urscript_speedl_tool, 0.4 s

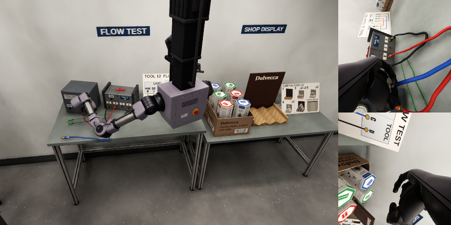R 301 819 1722, 92 35 16, -25 24 94, 13, tips 16 27 109, 23 66 110, 5 43 74, -11 40 66, -27 38 60. L -599 1086 1489, -34 85 41, -80 -3 -60, 1, tips 15 -34 108, 22 -54 109, 5 -45 63, -12 -43 56, -28 -40 51. Base. Camera 1191, 2 59 81, 100 -3 0

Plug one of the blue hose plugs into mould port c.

speedl(in_tool([0.000, 0.000, 0.000, 0.00, 0.00, 0.00]), a=5) # right
rq_move(221) # right
set_thumb([0.000, 0.000, 0.000]) # right
set_index([0.000, 0.000, 0.000]) # right
set_middle([0.000, 0.000, 0.000]) # right
set_ring([0.000, 0.000, 0.000]) # right
set_little([0.000, 0.000, 0.000]) # right
speedl(in_tool([0.071, -0.243, -0.033, 0.42, 0.05, 0.47]), a=5) # left
rq_move(255) # left
set_thumb([0.000, 0.000, 0.000]) # left
set_index([0.000, 0.000, 0.000]) # left
set_middle([0.000, 0.000, 0.000]) # left
set_ring([0.000, 0.000, 0.000]) # left
set_little([0.000, 0.000, 0.000]) # left
set_base([0.000, 0.000, 0.000])
